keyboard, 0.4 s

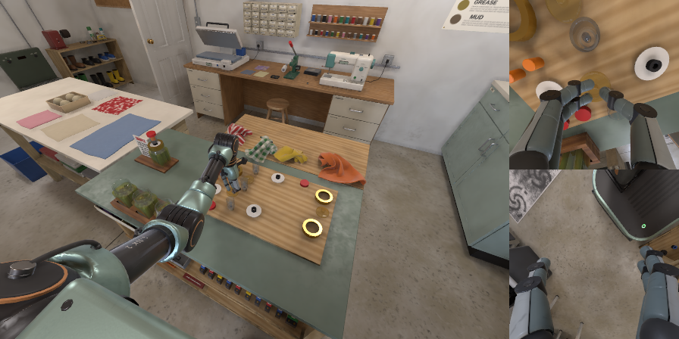R 278 949 -194, -3 98 -18, -50 14 85, 126, tips 0 -75 146, 12 74 147, -12 74 147. L -97 645 559, 0 100 0, 59 0 -80, 8, tips 0 16 144, 12 -8 146, -12 -9 146. Base. Camera 1588, 0 69 72, 100 0 0

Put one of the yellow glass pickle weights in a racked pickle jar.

L> a108 r32 s9 e3 x8 thumb 0 -1 -1 index 0 0 -1 middle 0 1 -1
